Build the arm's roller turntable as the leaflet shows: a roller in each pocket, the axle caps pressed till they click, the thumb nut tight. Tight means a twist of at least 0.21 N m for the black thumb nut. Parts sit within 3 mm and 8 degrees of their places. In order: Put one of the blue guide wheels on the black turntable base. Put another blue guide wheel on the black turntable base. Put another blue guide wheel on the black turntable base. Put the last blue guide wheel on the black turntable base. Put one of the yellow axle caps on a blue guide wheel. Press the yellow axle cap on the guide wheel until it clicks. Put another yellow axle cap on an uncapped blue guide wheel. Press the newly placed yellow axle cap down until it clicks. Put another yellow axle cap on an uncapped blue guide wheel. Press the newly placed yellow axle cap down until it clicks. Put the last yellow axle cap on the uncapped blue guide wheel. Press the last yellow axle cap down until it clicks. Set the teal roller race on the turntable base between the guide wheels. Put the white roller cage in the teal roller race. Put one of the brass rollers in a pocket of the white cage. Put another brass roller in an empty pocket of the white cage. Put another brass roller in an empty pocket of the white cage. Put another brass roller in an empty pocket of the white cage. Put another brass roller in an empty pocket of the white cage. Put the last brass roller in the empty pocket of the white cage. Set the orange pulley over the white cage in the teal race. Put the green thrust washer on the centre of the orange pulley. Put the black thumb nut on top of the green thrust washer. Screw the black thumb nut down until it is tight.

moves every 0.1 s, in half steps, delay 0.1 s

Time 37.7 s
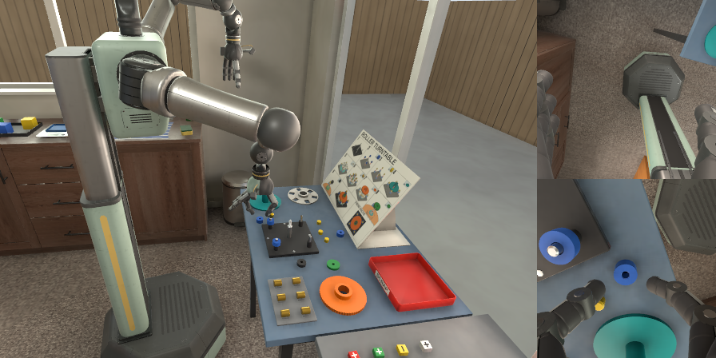C529 R500662486500600500402500517038t500471645i523602629m500527647r477602630e509559421 L467568595500600500534500406126t500576645i523426647m500426647r477426647e399488625

R499532498
R496518497
hold
Rt500501500
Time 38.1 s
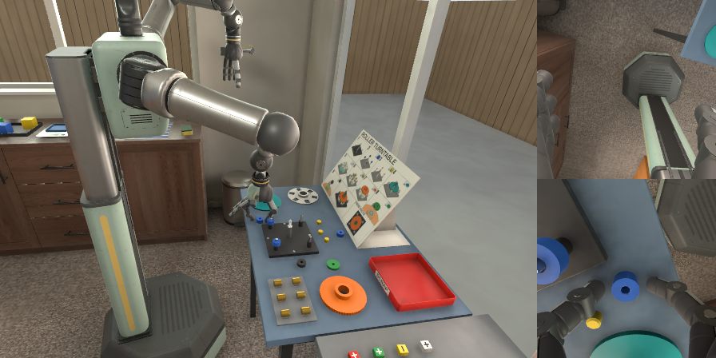C529 R500667486500600500401500517038t500471645i523602629m500526646r477602630e509561421 L467568595500600500534500406126t500576645i523426647m500426647r477426647e399488625

R499502498
Rm500499500
R499500498t500505500m500495500
Rt500508500m500492500
R499498498t500511500m500489500
Rt500502500m500498500
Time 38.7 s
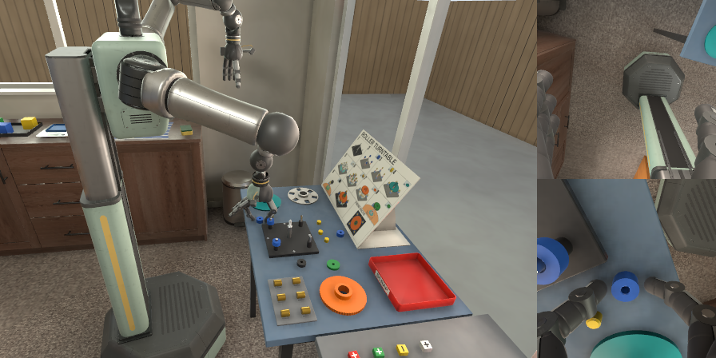C529 R500667486500600500402500517029t500475645i523602629m500521646r477602630e509561421 L467568595500600500534500406126t500576645i523426647m500426647r477426647e399488625

Rt500505499i500496503m500493498r500498501
Ri500494505m500493497r500495504
Rt500505499i500494505m500492498r500494505
Ri500494505r500496503
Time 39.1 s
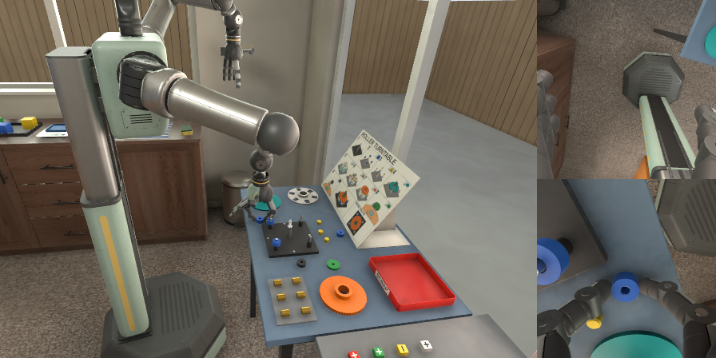C529 R500667486500600500402500517022t500478645i523598633m500518646r477596635e509561421 L467568595500600500534500406126t500576645i523426647m500426647r477426647e399488625

R497494499i500494505r500498502
R500488500500502500500t500506498i500493505r500498501
R514474498499510498500t500505498m500494498
R531462492499518498500t500503499i500499501m500496499r500501499
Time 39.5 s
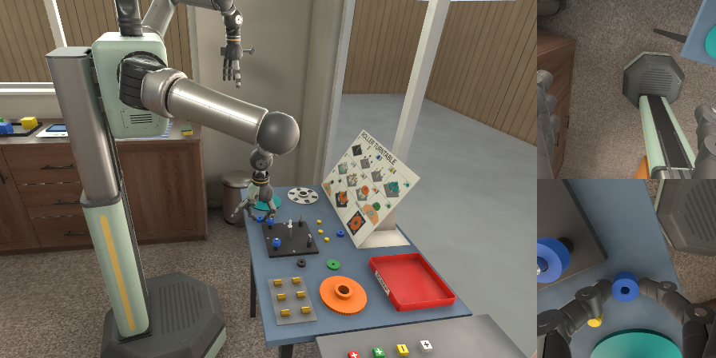C529 R500665486500600500402500519022t500478645i523591638m500518646r477591638e509559421 L467568595500600500534500406126t500576645i523426647m500426647r477426647e399488625

R548460488500526500500i500500499r500499500
R559464485500532500500i500501499
R565470482500536500500i500502498
R566472486500538500500i500500499
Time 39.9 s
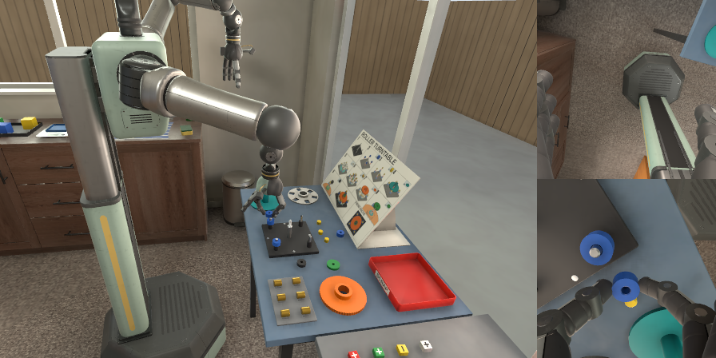C529 R512657483500600500408500539022t500478644i523590639m500518647r477590639e508555416 L467568595500600500534500406126t500576645i523426647m500426647r477426647e399488625

R566472484500536500500
R566474484500536500500
R564476485500536500500e503480501
R562478486499534498500
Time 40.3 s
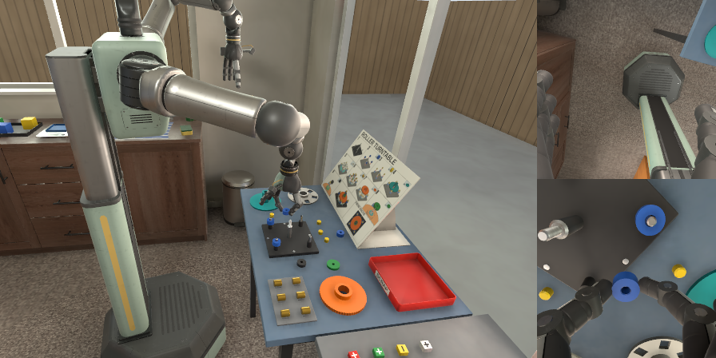C529 R527651480500600500423500563022t500478644i523590638m500518647r477590639e508551415 L467568595500600500534500406126t500576645i523426647m500426647r477426647e399488625

R550492489499528498500
R534506492500520500500
R515508495
hold
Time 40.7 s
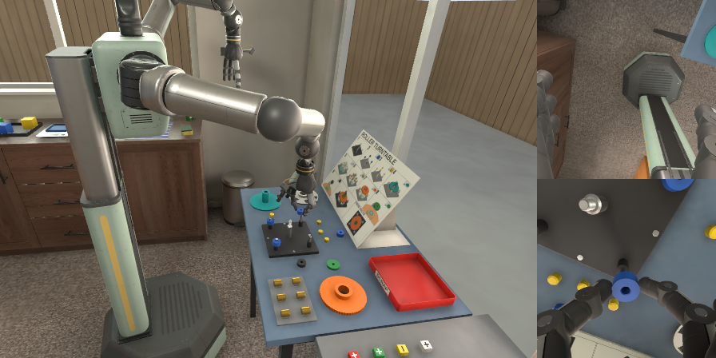C529 R537651478499600500436500577022t500478644i523590638m500518647r477590639e509551417 L467568595500600500534500406126t500576645i523426647m500426647r477426647e399488625

hold
hold
hold
hold
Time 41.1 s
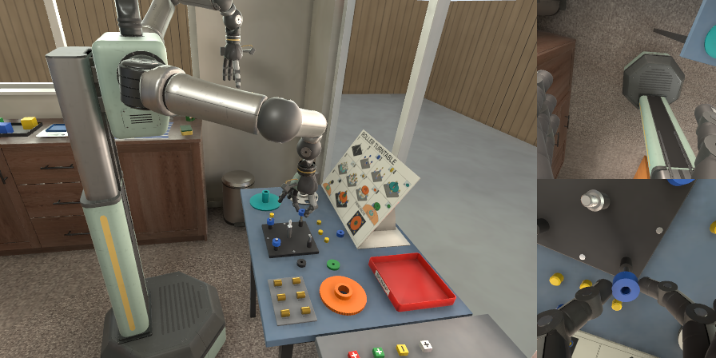C529 R537651478500600500436500577022t500478644i523590638m500518647r477590639e509551417 L467568595500600500534500406126t500576645i523426647m500426647r477426647e399488625

Rt500505499i500500501m500491497r500499501
R497502499t500506498i500498502m500490496r500495503
R497504499i500496503r500493504
R497504499t500507498i500493504r500493504
R497506499i500493504r500493504
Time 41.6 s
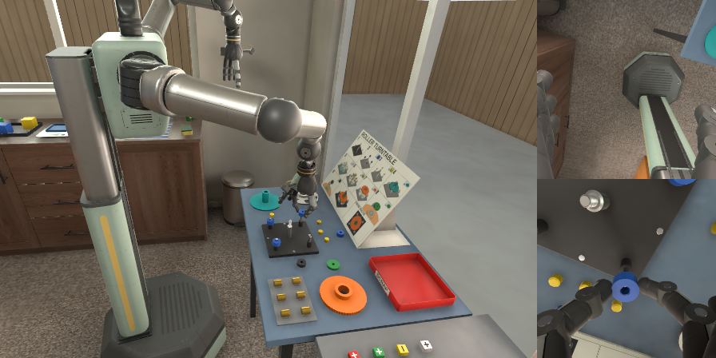C529 R537652478500600500436500577021t500479644i523587641m500517646r477584642e509551417 L467568595500600500534500406126t500576645i523426647m500426647r477426647e399488625

R497508499i500493504
R498508501i500494503r500496502
R500508500
R499510498
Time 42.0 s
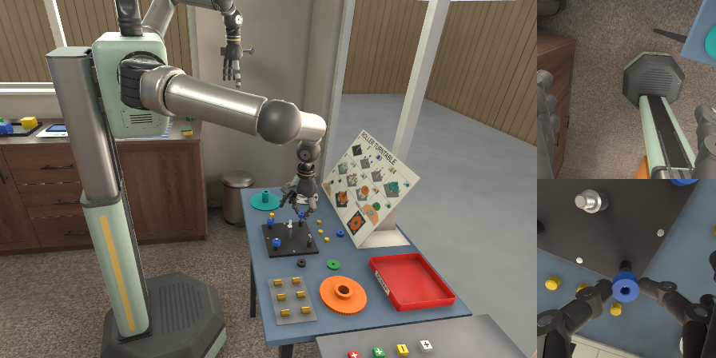C529 R537654478500600500436500576021t500479644i523579645m500518646r477579645e509553417 L467568595500600500534500406126t500576645i523426647m500426647r477426647e399488625

R497508499
R497508499
R497510499
R497510499
